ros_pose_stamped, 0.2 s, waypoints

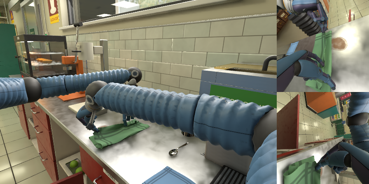R 530 405 952, 44 17 -88, -41 91 -3, 0, tips 16 32 144, 15 45 143, 7 39 71, -9 36 57. L 728 422 929, 15 19 -97, 75 61 23, 38, tips 15 -4 143, 15 -79 142, 6 -34 80, -9 -31 71. Camera 224 -176 1301, 67 69 -27, 72 -70 1
right_pose: {position: {x: 0.5297, y: 0.4054, z: 0.9517}, orientation: {x: -0.207, y: 0.948, z: 0.038, w: 0.239}}
right_gripper: {position: 0.0000}
right_thumb: {thumb_x: 0.0157, thumb_y: 0.0318, thumb_z: 0.1439}
right_index: {index_x: 0.0151, index_y: 0.0447, index_z: 0.1429}
right_middle: {middle_x: 0.0066, middle_y: 0.0390, middle_z: 0.0712}
right_ring: {ring_x: -0.0091, ring_y: 0.0357, ring_z: 0.0575}
left_pose: {position: {x: 0.7283, y: 0.4218, z: 0.9288}, orientation: {x: 0.423, y: 0.898, z: 0.118, w: 0.026}}
left_gripper: {position: 0.0376}
left_thumb: {thumb_x: 0.0152, thumb_y: -0.0037, thumb_z: 0.1433}
left_index: {index_x: 0.0148, index_y: -0.0787, index_z: 0.1418}
left_middle: {middle_x: 0.0060, middle_y: -0.0339, middle_z: 0.0803}
left_ring: {ring_x: -0.0086, ring_y: -0.0313, ring_z: 0.0706}

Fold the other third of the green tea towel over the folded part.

right_pose: {position: {x: 0.5293, y: 0.4051, z: 0.9522}, orientation: {x: -0.209, y: 0.948, z: 0.037, w: 0.238}}
right_thumb: {thumb_x: 0.0189, thumb_y: 0.0743, thumb_z: 0.1341}
right_index: {index_x: 0.0238, index_y: 0.0083, index_z: 0.1173}
right_middle: {middle_x: 0.0061, middle_y: 0.0385, middle_z: 0.0691}
right_ring: {ring_x: -0.0091, ring_y: 0.0357, ring_z: 0.0574}
left_pose: {position: {x: 0.7509, y: 0.4204, z: 0.9285}, orientation: {x: 0.423, y: 0.898, z: 0.118, w: 0.027}}
left_gripper: {position: 0.0377}
left_thumb: {thumb_x: 0.0144, thumb_y: -0.0035, thumb_z: 0.1436}
left_index: {index_x: 0.0147, index_y: -0.0781, index_z: 0.1421}
left_middle: {middle_x: 0.0062, middle_y: -0.0341, middle_z: 0.0802}
left_ring: {ring_x: -0.0087, ring_y: -0.0313, ring_z: 0.0705}
